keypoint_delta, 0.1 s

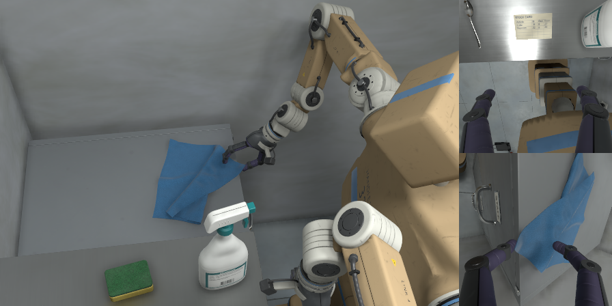R 60 1329 1010, -61 79 -9, -78 -61 -12, 55, tips 0 -36 146, 0 36 147. L 162 966 403, 0 100 0, -14 0 99, 126, tips 0 75 146, 0 -74 147. Camera 2074, 2 78 62, 100 -3 0

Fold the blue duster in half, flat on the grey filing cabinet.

R501500500496498500503503501t500502500i500498500 L500500500500500500500500500
